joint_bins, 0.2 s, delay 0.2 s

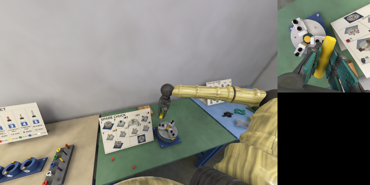R joints 129 80 45 128 92 81 -85, 533 -415 266, 0 1 -100, 77 64 0, 20. Torso joints 788. Base. Camera 131 -37 834, 76 -33 -57, -40 -92 0

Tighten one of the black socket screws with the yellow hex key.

129 127 127 127 129 128 49 0 128 128 128 128
